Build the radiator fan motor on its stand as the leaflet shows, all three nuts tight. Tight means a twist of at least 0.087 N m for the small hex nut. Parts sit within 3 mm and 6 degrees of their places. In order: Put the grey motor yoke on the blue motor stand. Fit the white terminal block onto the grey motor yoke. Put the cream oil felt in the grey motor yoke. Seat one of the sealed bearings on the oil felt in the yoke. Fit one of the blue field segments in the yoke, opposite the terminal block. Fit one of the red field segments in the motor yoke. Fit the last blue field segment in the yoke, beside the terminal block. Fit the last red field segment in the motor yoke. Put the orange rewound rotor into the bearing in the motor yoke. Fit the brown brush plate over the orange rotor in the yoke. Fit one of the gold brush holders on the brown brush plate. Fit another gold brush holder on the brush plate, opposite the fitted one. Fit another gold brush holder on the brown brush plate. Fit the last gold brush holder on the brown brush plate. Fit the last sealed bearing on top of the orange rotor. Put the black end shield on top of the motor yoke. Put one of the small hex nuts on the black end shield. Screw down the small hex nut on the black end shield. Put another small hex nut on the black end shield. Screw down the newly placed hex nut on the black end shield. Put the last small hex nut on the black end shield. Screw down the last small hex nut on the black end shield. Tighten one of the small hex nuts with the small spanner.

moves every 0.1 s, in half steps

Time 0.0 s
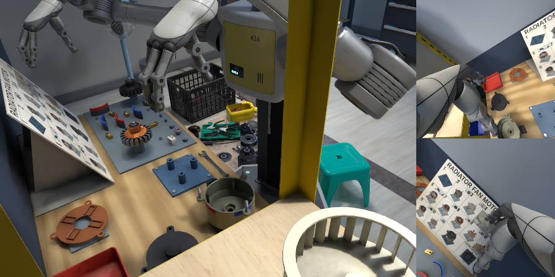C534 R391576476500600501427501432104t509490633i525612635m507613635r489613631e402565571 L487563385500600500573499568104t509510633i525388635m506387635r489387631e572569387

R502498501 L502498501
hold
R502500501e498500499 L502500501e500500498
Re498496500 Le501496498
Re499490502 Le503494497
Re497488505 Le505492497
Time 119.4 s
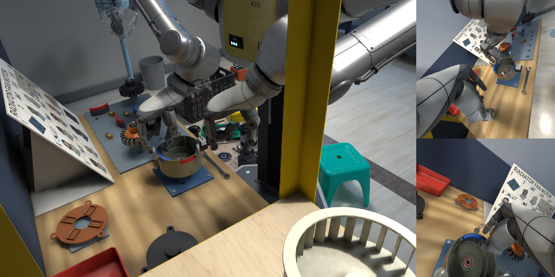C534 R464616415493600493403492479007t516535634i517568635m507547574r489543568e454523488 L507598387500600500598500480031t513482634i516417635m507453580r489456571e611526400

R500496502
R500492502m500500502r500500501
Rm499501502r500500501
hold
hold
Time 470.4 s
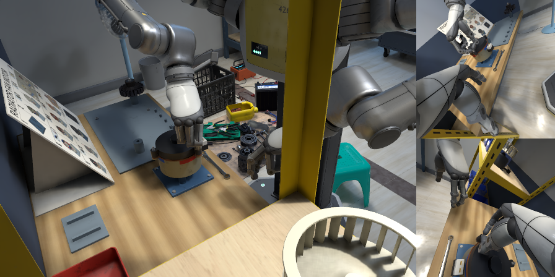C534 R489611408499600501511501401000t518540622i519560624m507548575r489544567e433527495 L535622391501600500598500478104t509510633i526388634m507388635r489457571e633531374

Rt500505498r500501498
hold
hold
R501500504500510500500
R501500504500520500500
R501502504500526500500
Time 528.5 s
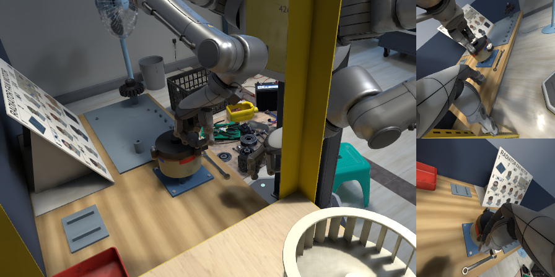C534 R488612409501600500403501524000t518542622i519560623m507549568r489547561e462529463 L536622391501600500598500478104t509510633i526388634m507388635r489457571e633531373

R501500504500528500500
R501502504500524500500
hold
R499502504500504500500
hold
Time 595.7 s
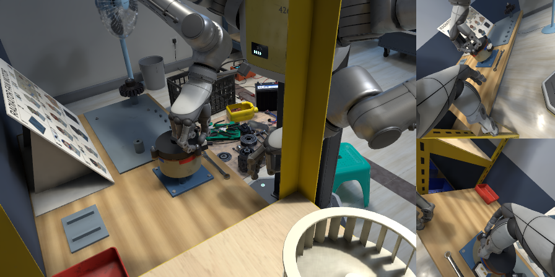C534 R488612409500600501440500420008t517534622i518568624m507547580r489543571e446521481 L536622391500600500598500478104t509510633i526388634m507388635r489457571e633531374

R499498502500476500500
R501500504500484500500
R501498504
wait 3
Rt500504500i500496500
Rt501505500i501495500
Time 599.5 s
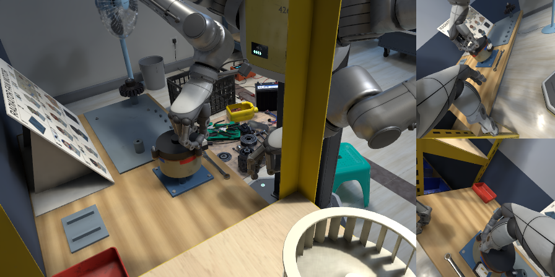C534 R488612409500600500434500425000t519544621i520557622m507548567r489546560e447521480 L535622391501600500598500478104t509510633i526388634m507388635r489457571e633531374

Rt501507498
hold
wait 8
R499504504500502500500
R499504504500508500500
R501504504502514501500
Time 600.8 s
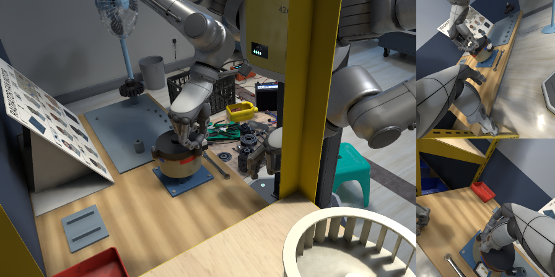C534 R488612409500600500431500428000t519545621i520557622m507548567r489546560e447521480 L536622391501600500598500478104t509510633i526388634m507388635r489457571e633531374

R500504502502516501500
R500502502500516500500
R501502504500514500500
R501504504500512500500t501507497i501494497
R500504502500508500500t501507497
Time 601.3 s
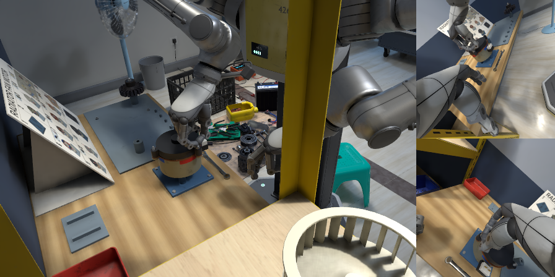C534 R488612409501600501422501437000t519545621i520557622m507548567r489546560e450521477 L535622391501600500598500478104t509510633i526388634m507388635r489457571e633531374

Rt501507497
Rt500507497
hold
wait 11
R500504502500506500500
R501504504500512500500
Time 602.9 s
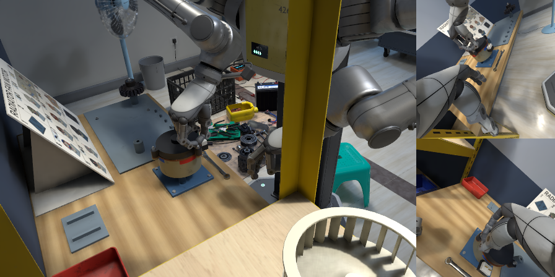C534 R488612409500600501420501440000t519545621i520557622m507548567r489546560e450521477 L536622391501600500598500478104t509510633i526388634m507388635r489457571e633531374

R503502503500516500500
R500502502500516500500
R500504502500516500500
R501502504500514502500
hold
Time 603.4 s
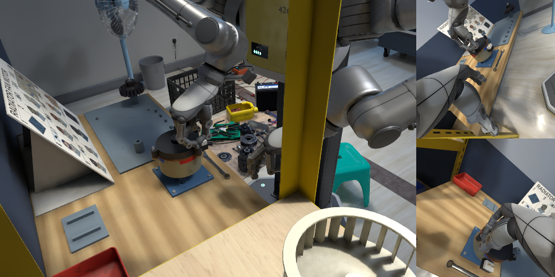C534 R488612409500600501413500451000t519544621i521557622m507548567r489546560e453521474 L536622391501600500598500478104t509510633i526388634m507388635r489457571e633531374

R500504502500502500500
hold
hold
hold
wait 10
R500502502500506500500
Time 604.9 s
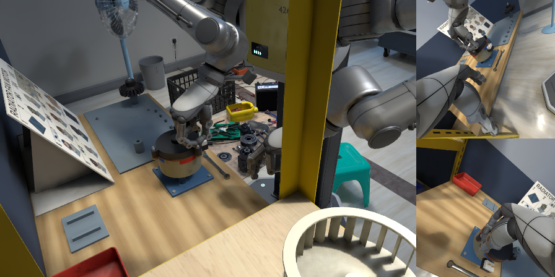C534 R488612409500600500412500452000t519544621i521557622m507548567r489546560e453521474 L536622391501600500598500478104t509510633i526388634m507388635r489457571e633531374

R500502502500514500500
R502502501500516500500
R502504501500514500500
R500504502502514500500
R500502502502516500500
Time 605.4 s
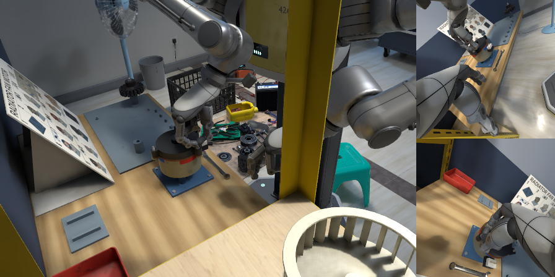C534 R488612409501600501406501465000t519544621i521557622m507548567r489546560e455522472 L536622391501600500598500478104t509510633i526388634m507388635r489457571e633531374

R500502502500510500500
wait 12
R500498502
hold
hold
hold
hold
hold
hold
hold
Ri500495498
Rt501503499i500498499
Rt500499500i500501500
hold
Ri500501500
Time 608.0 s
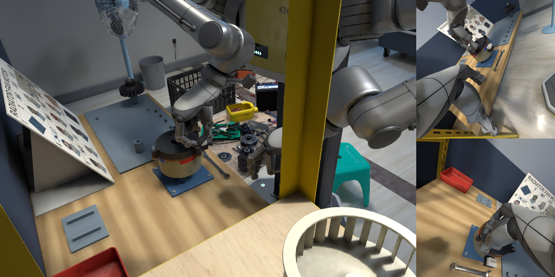C534 R488612409501600501405501467000t519544622i520557622m507548567r489546560e456522471 L536622391501600500598500478104t509510633i526388634m507388635r489457571e633531374

R499498504t500498500i500502500
Rt500497500i500503500
Rt499493500i500507500m500499503r500499502
Rt498491500i498509501m500499506r500499506
Ri498508501m500499506r500499506
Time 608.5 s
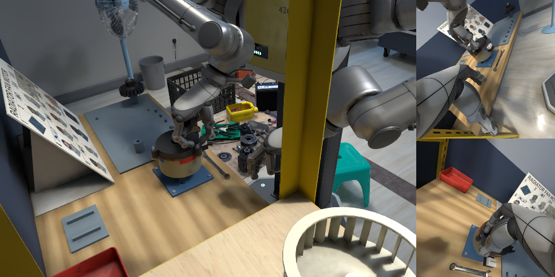C534 R488611409501600501405501467005t517536622i519566623m507547571r489545564e456522471 L536622391501600500598500478104t509510633i526388634m507388635r489457571e633531374

Rt499495501m500500507r500499506
Rm500500507r500499505
Rr500499504
R501490504i500501500r500499503
R503478503m500500502
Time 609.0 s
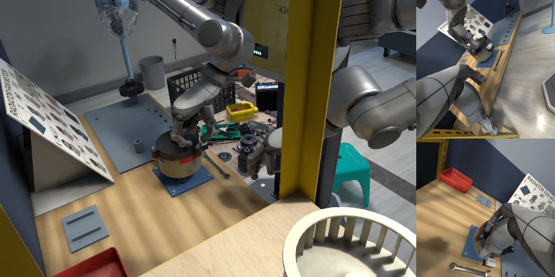C534 R488610409501600501405501467010t517532622i518569623m507547579r489544571e456522471 L535622391501600500598500478104t509510633i526388634m507388635r489457571e633531374

R501472504
R499472504
R496476507
R491480513
R483484521
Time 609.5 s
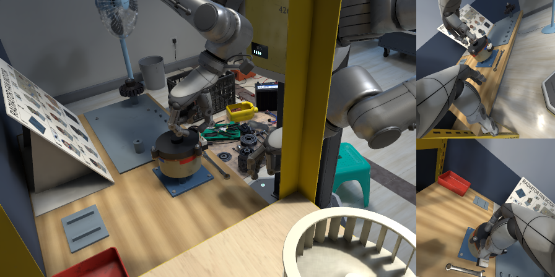C534 R487604411501600501405501467010t517532622i518570623m507547580r489543571e455518474 L536622391500600500598500478104t509510633i526388634m507388635r489457571e633531374

R476484529
R472486536
R471488540
R467490541
R465494542
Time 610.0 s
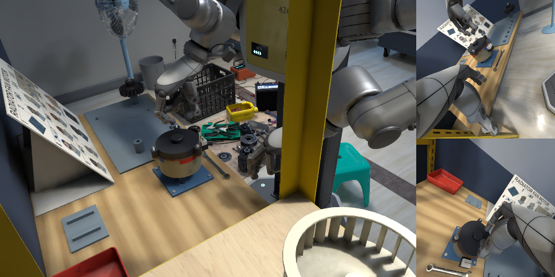C534 R478601421501600500406501467010t517532622i518570623m507547580r489543571e447515484 L536622391500600500598500478104t509510633i526388634m507388635r489457571e633531374

R465498540
R464500538
R466500537500502502500
R468500537
R468498539500502500500
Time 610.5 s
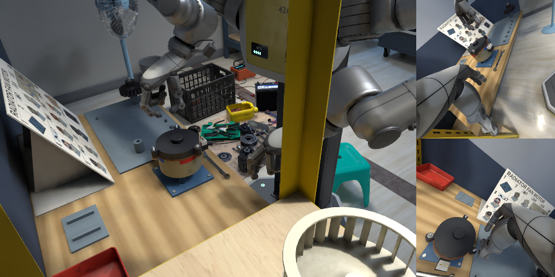C534 R468601430500600500405500468010t517532622i518570623m507547580r489543571e440514495 L536622391500600500598500478104t509510633i526388634m507388635r489457571e633531374

R467498539
R465500540
R465504540
R465506540502502500500e482500542
R463504542
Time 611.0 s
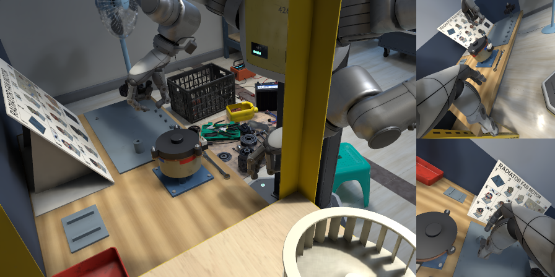C534 R459602440501600501405501469010t517532622i518570623m507547580r489543571e434514507 L535622391500600500598500478104t509510633i526388634m507388635r489457571e633531374

R463504540
R461506541500502500500
R461506541
R461504543
R462506545
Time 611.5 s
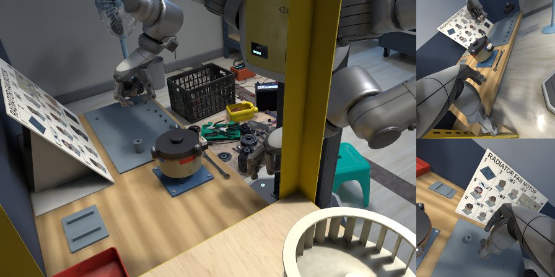C534 R448604451501600501405501470010t517532622i518570623m507547580r489543571e428515522 L535622391500600500598500478104t509510633i526388634m507388635r489457571e633531374

R462508545500502502500
R461506543
R463504542e493504555
R463504540e495504555
R465506540e497508552
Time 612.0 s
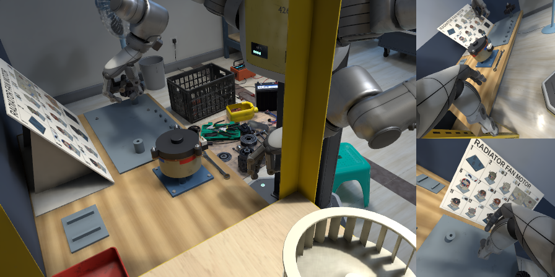C534 R437606462500600501404500471010t517532622i518570623m507547580r489543571e426517538 L535622391500600500598500478104t509510633i526388634m507388635r489457571e634531374

R465508540e497510552
R463510540
R461510541
R461512541
R463512540
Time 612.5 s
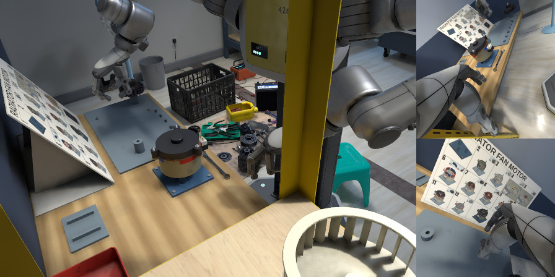C534 R426609473500600501404501471010t517532622i518570623m507547580r489543571e425521554 L535622391501600500598500478104t509510633i526388634m507388635r489457571e634531374

R464512538
R464512538
R464514536
R466514535
R467516533e508508533
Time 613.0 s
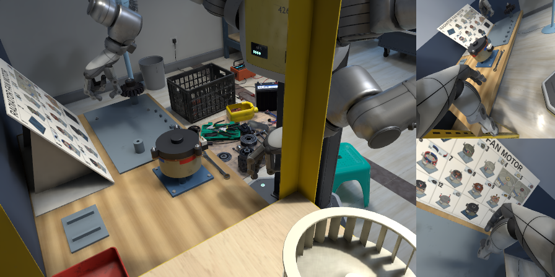C534 R416614482500600501404501471010t517532622i518570623m507547580r489543571e426525567 L535622391501600500598500478104t509510633i526388634m507388635r489457571e633531374

R468516531e507506529
R468514531
R470516530
R474518527
R471518526
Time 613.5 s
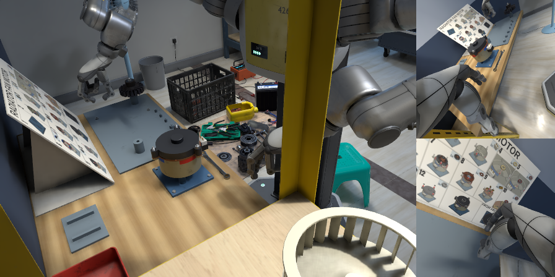C534 R408619490500600501404501471010t517532622i518570623m507547580r489543571e428528575 L535622391501600500598500478104t509510633i526388634m507388635r489457571e634531374

R469518526
R469522526
R471522526
R476522520
R483522515
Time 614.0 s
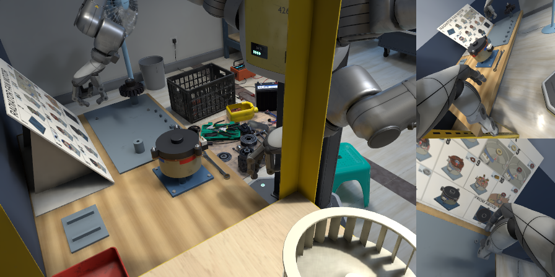C534 R399625496500600501404501471010t517532622i518570623m507547580r489543571e429531580 L535622391501600500598499478104t509510633i526388634m507388635r489457571e633531374

R492524508
R500528502
R502528501
R503528503e489504482
R500518502
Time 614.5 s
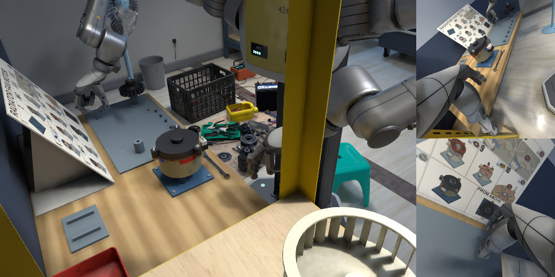C534 R399633496500600501404501471010t517532622i518570623m507547580r489543571e427533577 L535622391501600500598499478104t509510633i526388634m507388635r489457571e633531374

hold
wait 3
R502498501
R502498500
hold
hold
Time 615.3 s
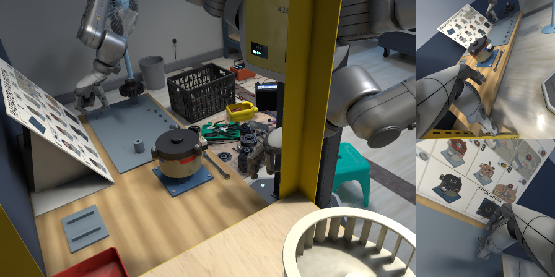C534 R399633496500600501404500471010t517532622i518570623m507547580r489543571e427533576 L535622391501600500598499478104t509510633i526388634m507388635r489457571e633531374

R502500500
R502504500
R502506501
R500508502
R500510502
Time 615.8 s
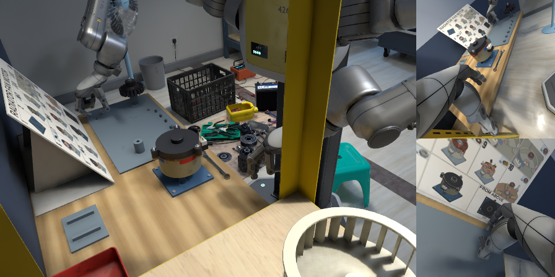C534 R399635496500600501404500471010t517532622i518570623m507547580r489543571e426534575 L535622391501600500598499478104t509510633i526388634m507388635r489457571e633531374

R502508500
R502506500
R502504501
R502502501
hold
hold
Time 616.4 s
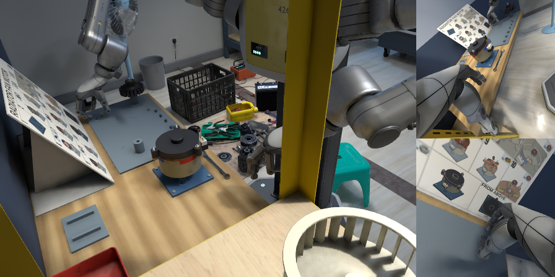C534 R399637496500600501404500471010t517532622i518570623m507547580r489543571e426535574 L535622391501600500598499478104t509510633i526388634m507388635r489457571e633531374

hold
R500500502
hold
R502500501
R502502501
hold
R500500502
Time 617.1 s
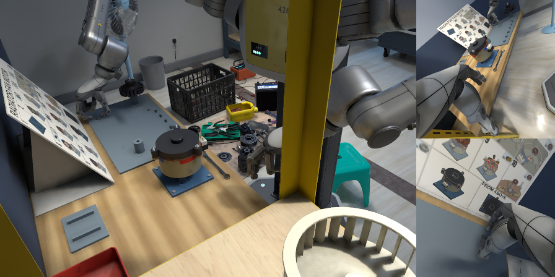C534 R399637496500600501404500471010t517532622i518570623m507547580r489543571e426535574 L535622391501600500598499478104t509510633i526388634m507388635r489457571e633531374

R500500502
R502502501
hold
hold
R500500500
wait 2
Rt500502500i499499501
Rt501505500i500496501
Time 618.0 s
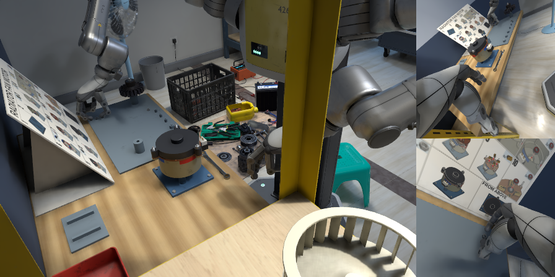C534 R399638496500600501404500471010t517532622i518569623m507547580r489543571e425535574 L535622391501600500598499478104t509510633i526388634m507388635r489457571e633531374

hold
R503502503t501505500i501495500
R503502503t501505500i501495500
Rt501505500i501495500
R502500501t501505500i500496500
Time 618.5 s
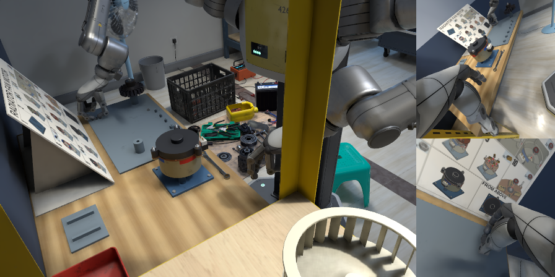C534 R399638496500600501404500471000t518540623i519563623m507547580r489543571e425535574 L535622391501600500598499478104t509510633i526388634m507388635r489457571e633531374

Rt500501500
Rt500503499i500498499m499500499
Rt501505498i501496498m500500496r500500497
hold
Rt501506498i501495498m500500496r500500497
Rt500505498m500500497r500500497
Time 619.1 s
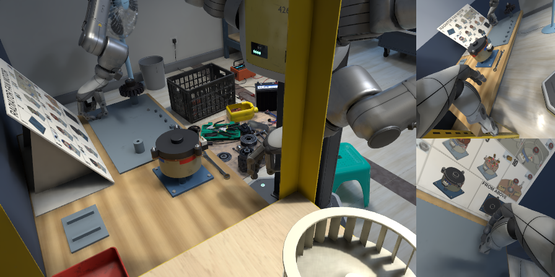C534 R399638496500600501404500471000t518541622i519562623m507547576r489543568e425535574 L535622391501600500598499478104t509510633i526388634m507388635r489457571e633531374

Rt500505498m500500497r500500497
Rt500505498m500500497r500500497
Rt500505498m500500497r500501497
hold
Rt500505498m500501497r500501498
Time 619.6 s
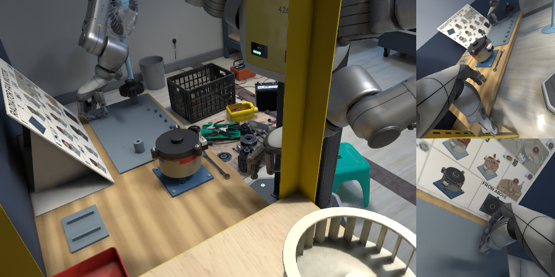C534 R399638496500600501404500471000t518541622i519561623m507547572r489544564e425535574 L535622391501600500598499478104t509510633i526388634m507388635r489457571e633531374

hold
Rt500505498r500501499
hold
hold
R502496501
R502488500
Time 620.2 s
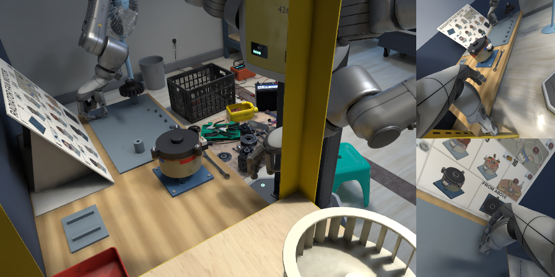C534 R399638496500600501404500471000t518541622i519561623m507548570r489545562e425535574 L535622391501600500598499478104t509510633i526388634m507388635r489457571e633531374

R500484500
R500484502
R500484502
R500484502
R500484500
